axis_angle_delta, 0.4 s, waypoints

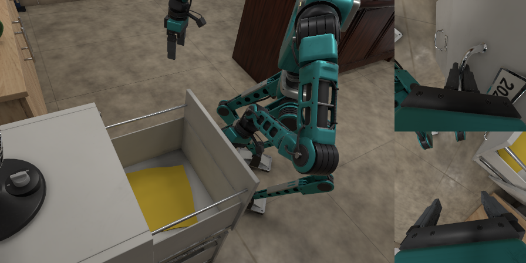R 469 63 750, 0 0 -100, 0 100 0, 94. L 197 309 519, 36 36 -86, 61 61 51, 13. Camera 195 942 1326, 11 -66 -74, -95 -28 11

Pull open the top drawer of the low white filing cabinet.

right position: 0.0 0.0 0.0
left position: -2.6 -2.6 0.1; rotation: -0.56 0.83 0.01 0.7; gripper: 0.0
